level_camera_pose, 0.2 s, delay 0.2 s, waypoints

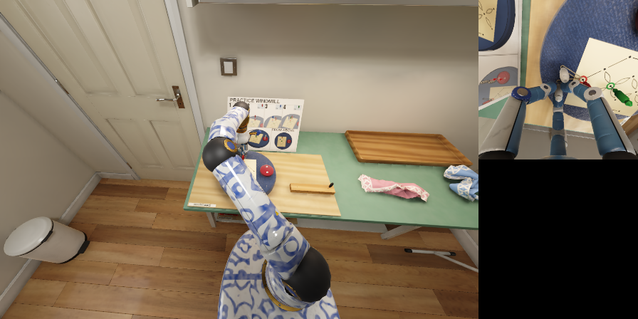R 7 645 595, 0 100 1, -34 0 -94, 9, tips 0 -12 146, 11 6 147, -11 6 146. Base. Head 0 50. Camera 1539, 0 77 64, 100 0 0
R502661399500600501466500406009t500500500i500500500m500500500 B500500500 E500500

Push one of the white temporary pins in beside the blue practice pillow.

R502660399500600500465500406000t500503498i495497498m504498498 E499500
